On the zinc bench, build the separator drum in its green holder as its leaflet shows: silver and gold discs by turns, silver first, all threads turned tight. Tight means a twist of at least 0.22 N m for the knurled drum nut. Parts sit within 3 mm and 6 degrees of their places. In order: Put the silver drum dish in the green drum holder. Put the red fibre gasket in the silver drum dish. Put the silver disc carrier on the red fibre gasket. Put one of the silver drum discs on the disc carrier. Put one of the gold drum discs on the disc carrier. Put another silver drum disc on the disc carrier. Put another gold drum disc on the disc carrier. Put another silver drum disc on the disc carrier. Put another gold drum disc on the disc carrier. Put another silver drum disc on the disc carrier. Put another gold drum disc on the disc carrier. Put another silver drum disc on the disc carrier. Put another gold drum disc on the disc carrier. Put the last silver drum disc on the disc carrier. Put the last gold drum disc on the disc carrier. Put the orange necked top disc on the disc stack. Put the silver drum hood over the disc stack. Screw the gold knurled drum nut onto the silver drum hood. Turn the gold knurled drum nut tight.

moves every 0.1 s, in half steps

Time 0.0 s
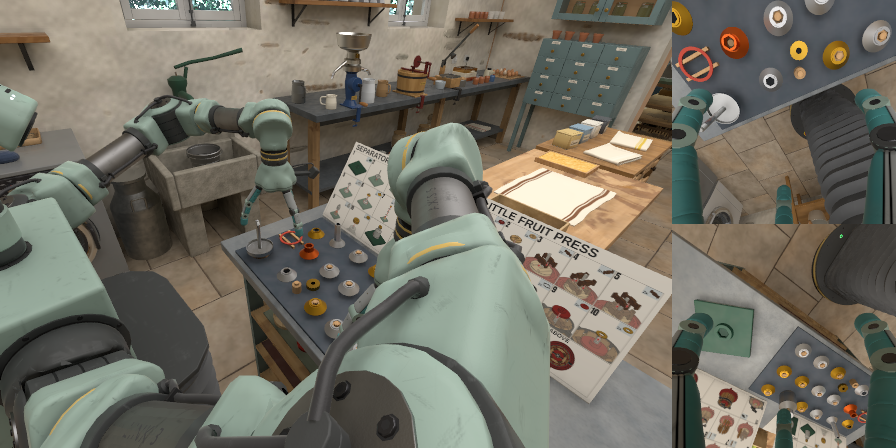C534 R522593324500600500431500573142t500418647i571541647m429541647e501536256 L465614427500600500569500428142t500582647i571459647m429459647e399563450

R496498499 L496498499
B501502504
B505507515
R495496503 B509514530
B513521545
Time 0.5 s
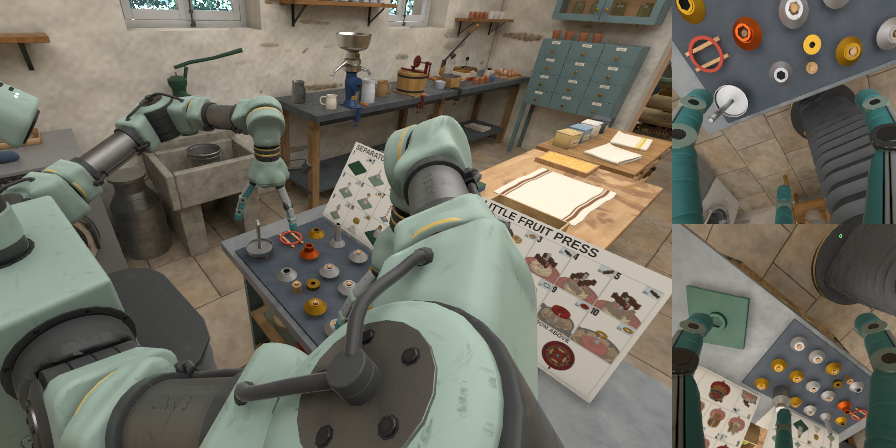C534 R521594335499600501427499569142t500418647i571541647m429541647e503536265 L459614434500600501573501432142t500582647i571459647m429459647e393563454

B517527557
B520531566
B521534572
B521536575
B521536575
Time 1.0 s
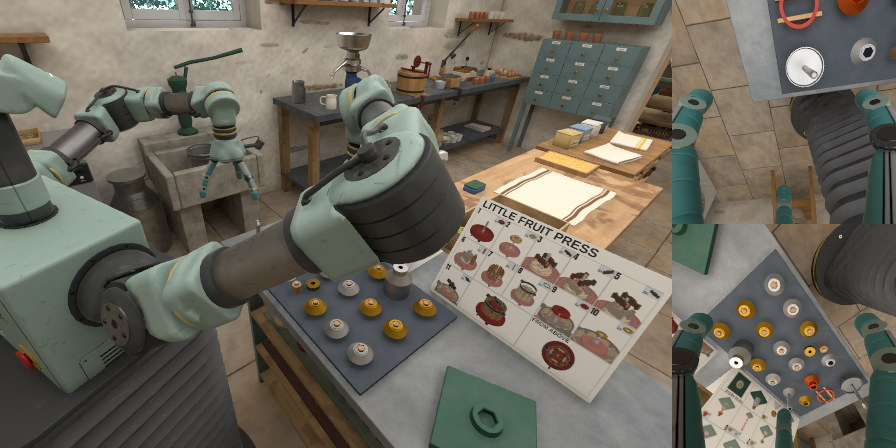C534 R508594388500600500413500548142t500418647i571541647m429541647e509536311 L424615468500600500588500452142t500582647i571459647m429459647e357564469

B520533571
L497496497 B518530563
B515525553
B512519540
B508511525
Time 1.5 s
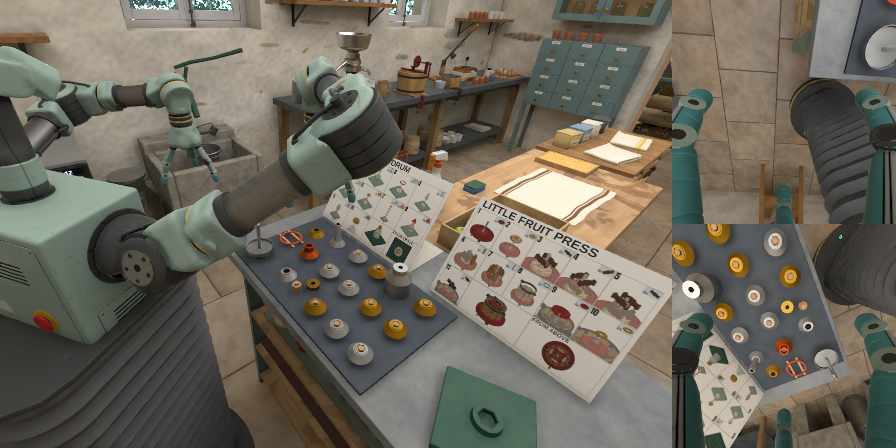C534 R489593425500600500405500531142t500418647i571541647m429541647e505536352 L390615487500600499595500470142t500582647i571459647m429459647e323563475

B503505510
hold
hold
hold
hold
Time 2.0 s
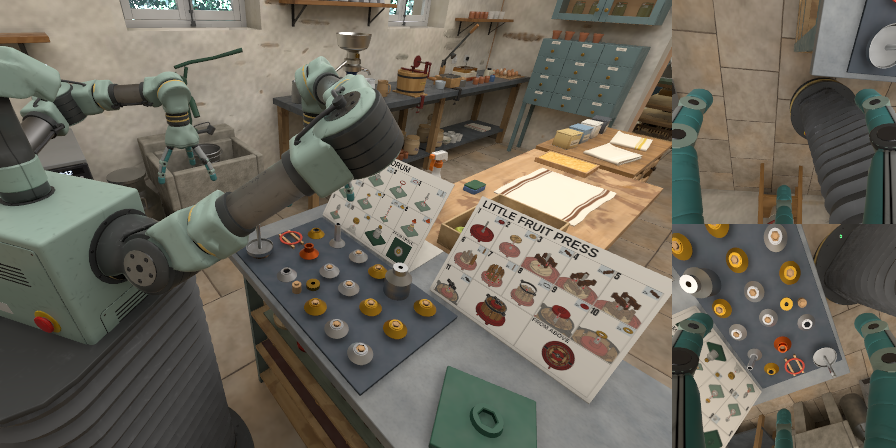C534 R489594425499600500405499530142t500418647i571541647m429541647e504536356 L390614486500600500596500471142t500582647i571459647m429459647e321563475

hold
hold
hold
hold
hold
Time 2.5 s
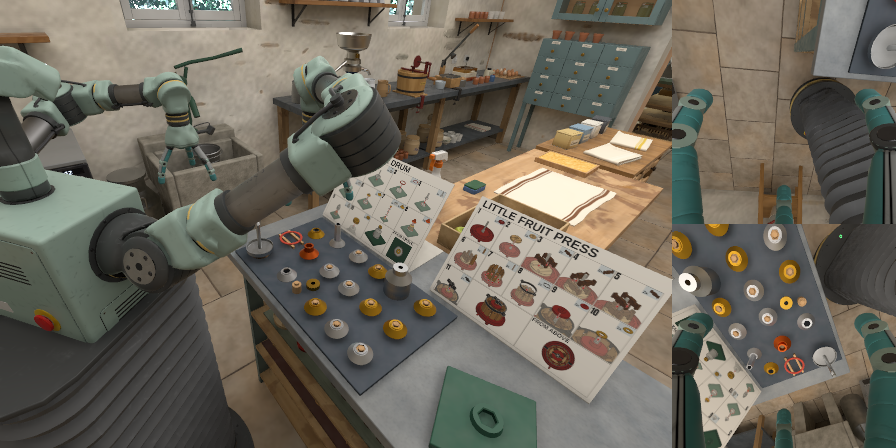C534 R489593425500600500405500530142t500418647i571541647m429541647e504536356 L390614487500600500596500471142t500582647i571459647m429459647e321563475

hold
hold
hold
R496490499 L496492499
R497478497e499480506 L497478497e504482501
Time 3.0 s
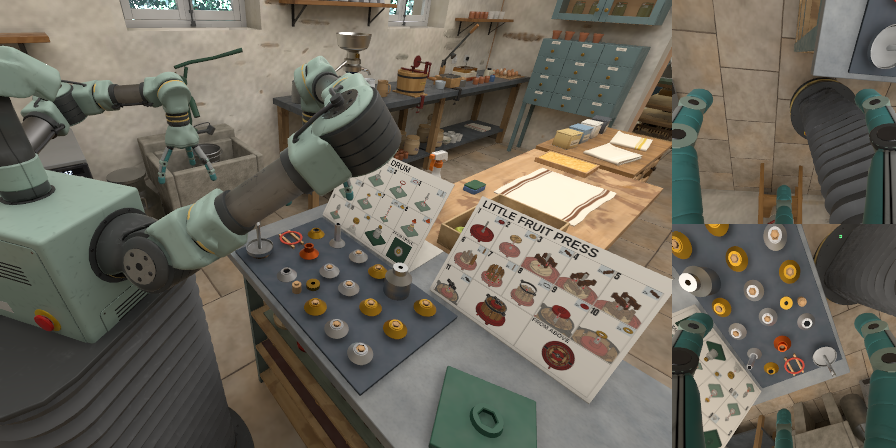C534 R489593426500600500405500530142t500418647i571541647m429541647e504536356 L390614487500600500596500471142t500582647i571459647m429459647e321563475

R497462497e501464506 L497462497e504466501
R497452497e501452506 L499452498e504454501
R497456497e502456507 L499456498e504460501
hold
hold
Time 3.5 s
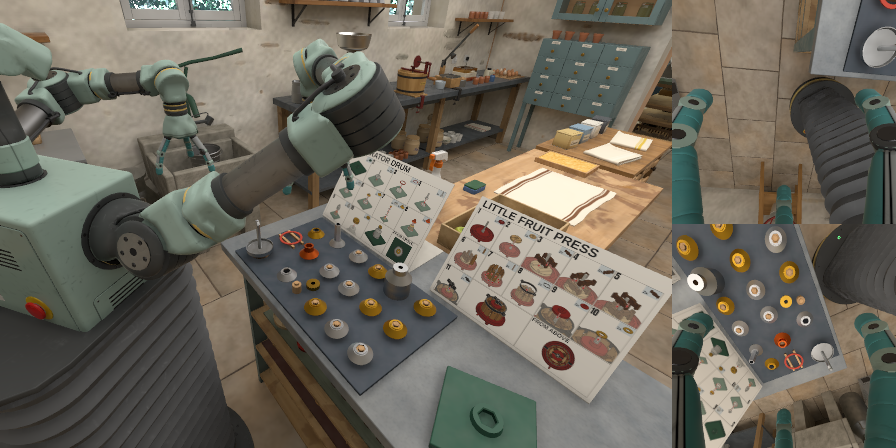C534 R489586425500600500405500530142t500418647i571541647m429541647e504529356 L390607487500600500596500471142t500582647i571459647m429459647e321556475

R498494500
hold
hold
hold
hold
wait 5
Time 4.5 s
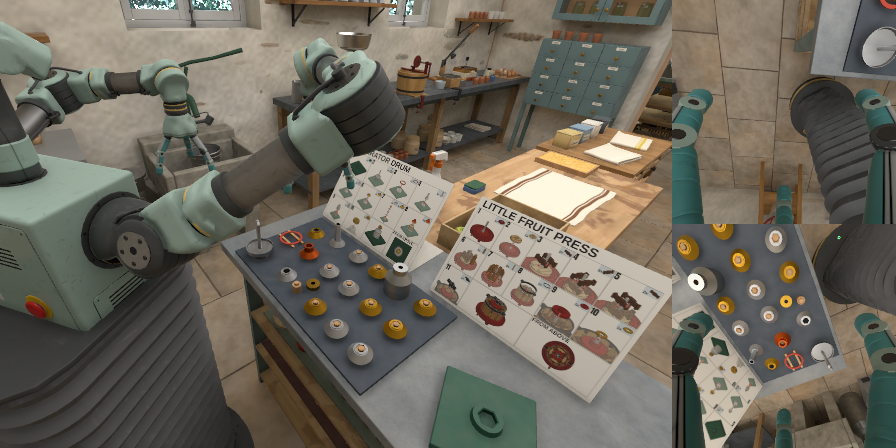C534 R489586425500600500405500530142t500418647i571541647m429541647e504528356 L390607487500600500596500471142t500582647i571459647m429459647e321556475

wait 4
R501496494
R509498490502502500500
R521500480503504503500
R534502471507506506500e515522464
R546508462508506508500e518530449
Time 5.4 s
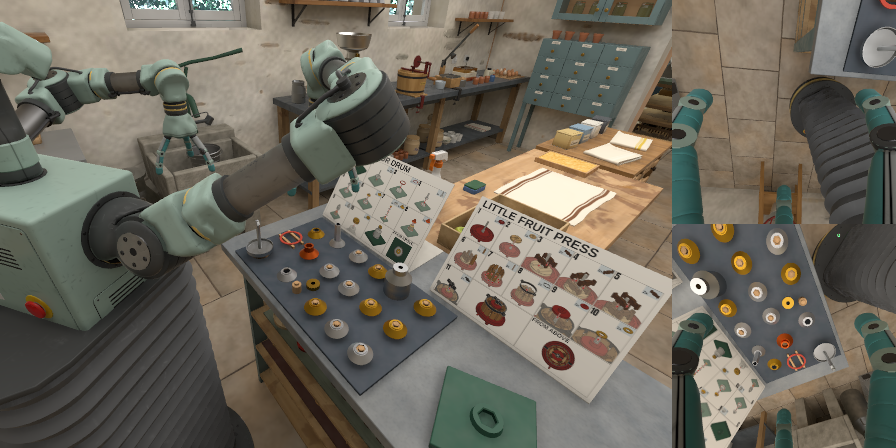C534 R493586423498600502405497532142t500418647i571541647m429541647e505530353 L390607487500600500596500471142t500582647i571459647m429459647e321556475

R554512453510506509500e521542437
R558522448512506511500e525556430
R558534446513504515500e529572431
R553546449512502517500e530586433
R546560453513498522500e533600440
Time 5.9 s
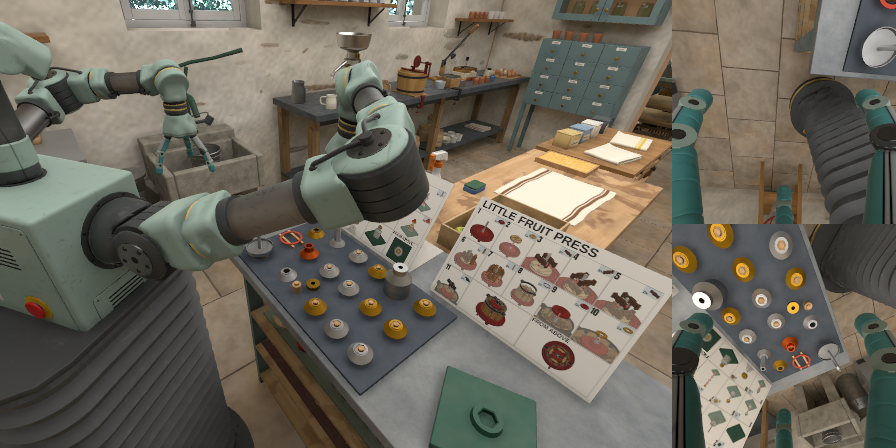C534 R504592413488599511407485534142t500418647i571541647m429541647e510542338 L390607487500600500596500471142t500582647i571459647m429459647e321556475

R534570463513494522500e532612452 L496498499
R518578476515488524500e531618466
R504584491515482524500e528622484
R488584505515478522500e526620504
R475582521513474522500e524616522
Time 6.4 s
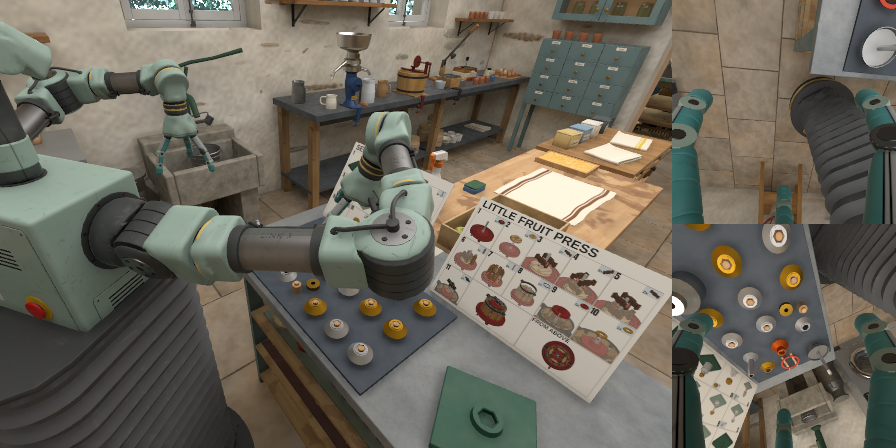C534 R507608411471594519408467522142t500418647i571541647m429541647e516566331 L390607487500600500596500471142t500582647i571459647m429459647e321556475

R464576530514470518500e522606536
R456568539513468515500e516600545 Le504504501
R451556542513468513500e514592553
R449544541512470511500e510580554
R451534540510472509500e507566555
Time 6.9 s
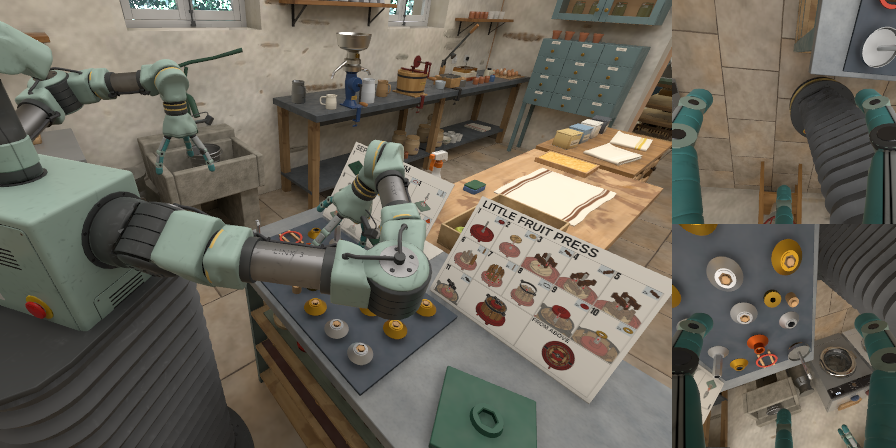C534 R498620419458588519410457500142t500418647i571541647m429541647e519583338 L390607487500600500596500471142t500582647i571459647m429459647e321556475

R457524533509476506500e504550550
R467516527505482503500e503538540
R477508517504488501500e502524527
hold
hold
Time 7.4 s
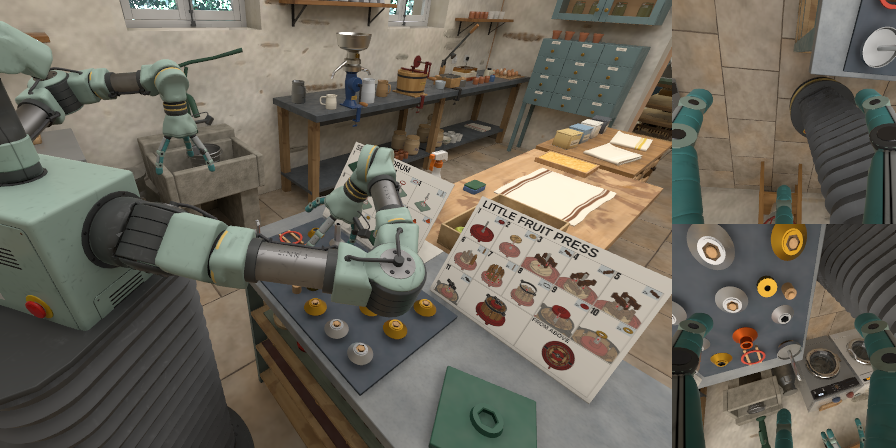C534 R493623424454587518411455490142t500418647i571541647m429541647e520590345 L390607487500600500596500471142t500582647i571459647m429459647e321556475

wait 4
R495496497
R495494497
hold
hold
hold
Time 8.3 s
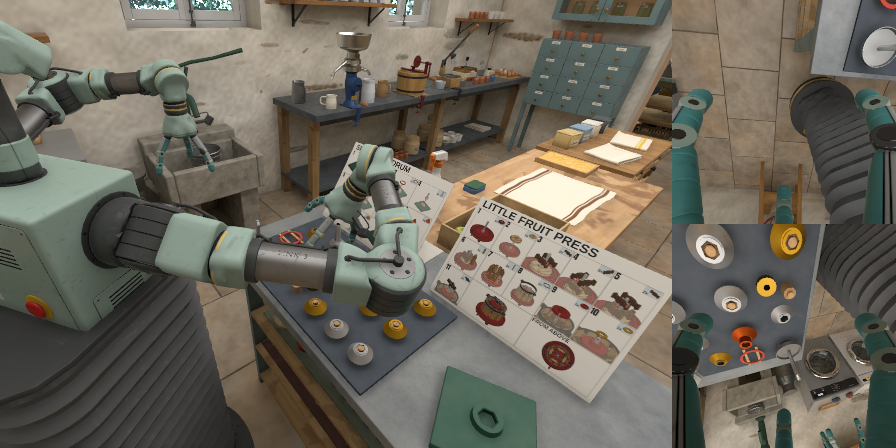C534 R493623423454587518411455490142t500418647i571541647m429541647e520590345 L390607487500600500596500471142t500582647i571459647m429459647e321556475

hold
R494498499
R491500502502498500500
R484504508502494500500
R475508519504486501500e501522531
R462512530506480501500e501526549
R449512541508472502500e499532564
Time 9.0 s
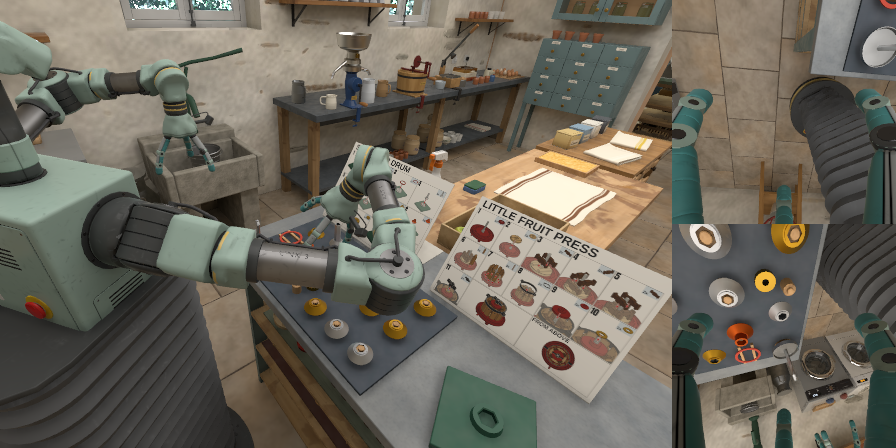C534 R490625426453586516412455484142t500418647i571541647m429541647e520592348 L390607487500600500596500471142t500582647i571459647m429459647e321556475

R434514552510464500500e497532582
R422512561513458499500e493530597
R411508569514452495500e489520615
R400502573514446491500e484506626
R394494573515440487500e477492638
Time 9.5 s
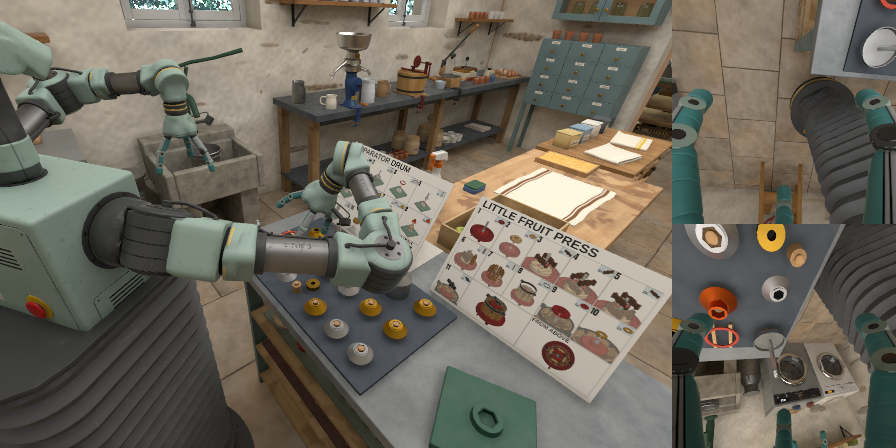C534 R476627438450586509420458457142t500418647i571541647m429541647e519597366 L390607487500600500596500471142t500582647i571459647m429459647e321556475

R390488572517436481500e470474643
R391482569516434475500e461460647
R394476563517434471500e453442643
R402472557516436467500e447428635
R412470549515440462500e444418622
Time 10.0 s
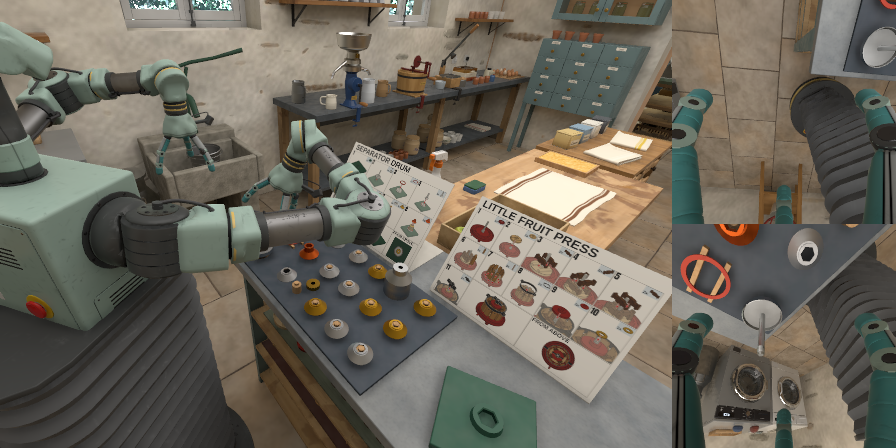C534 R456625451462593499442475422142t500418647i571541647m429541647e512589394 L390607487500600500596500471142t500582647i571459647m429459647e321556475

R426470542514444460500e439414609
R438468535514450460500e439412592
R450470529511456462500e441412576
R461474524510464465500e444418561
R473476518507470471500
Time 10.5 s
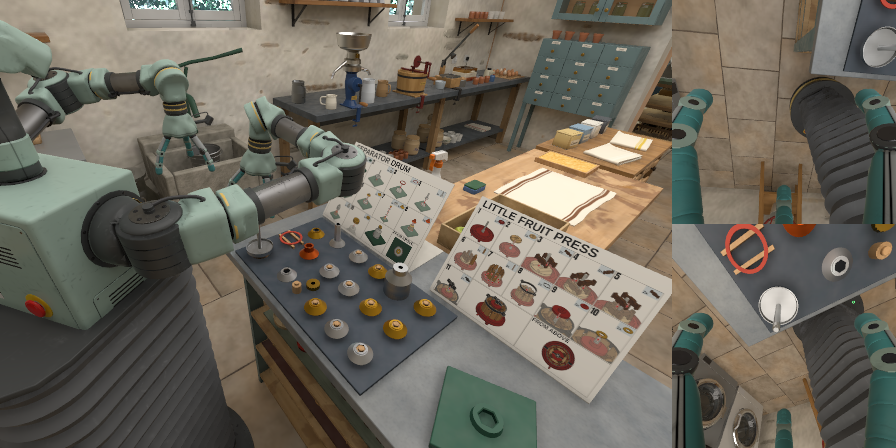C534 R445620459488599498468494406142t500418647i571541647m429541647e501572411 L390607487500600500596500471142t500582647i571459647m429459647e321556475

R482478514506478477500
R490484508504486482500
hold
hold
hold
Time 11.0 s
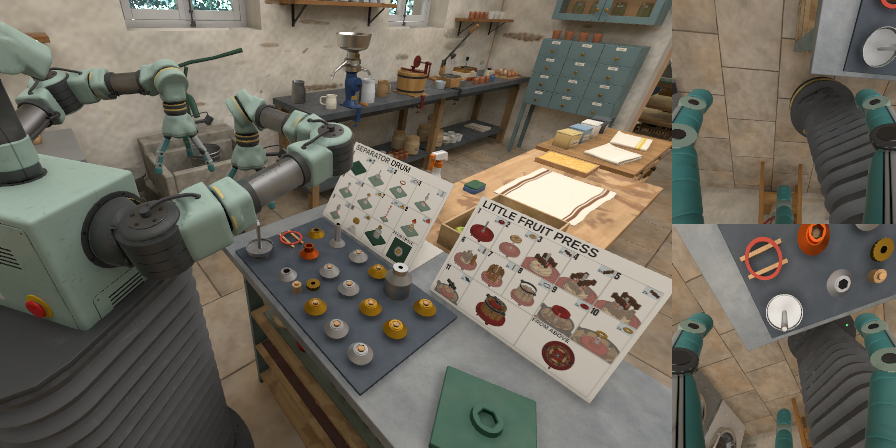C534 R443617461500600500477500403142t500418647i571541647m429541647e496565416 L390607487500600500596500471142t500582647i571459647m429459647e321556475

hold
hold
R499516498t500502500i498499500m502499500
R499536498t500511500i491495500m509495500
R499564498t500512500i490494500m510494500
R499582498t500511500i491495500m509495500
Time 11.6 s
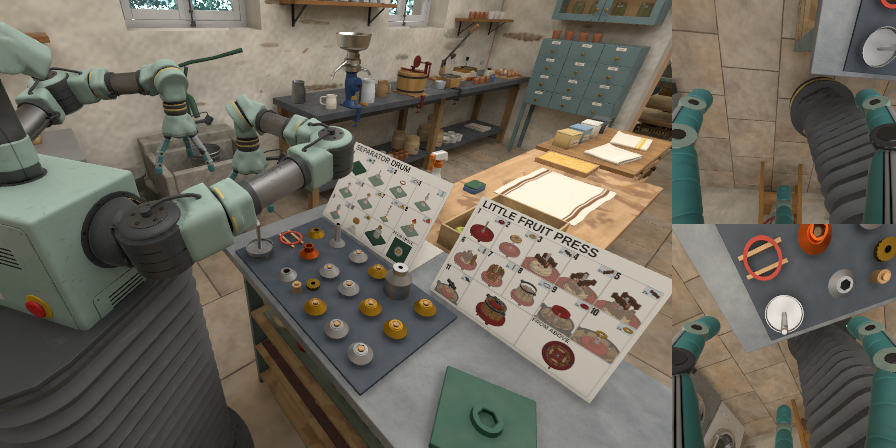C534 R443622461500600500477500403130t500427647i563536647m437536647e497568416 L390607487500600500596500471142t500582647i571459647m429459647e321556475

R499582498t500507499i491495499m509495499
R499570498t500506500i491495500m509495500
R499544498t500505500i491495500m509495500
Rt500506500i490494500m510494500
Rt500507500i490494500m510494500
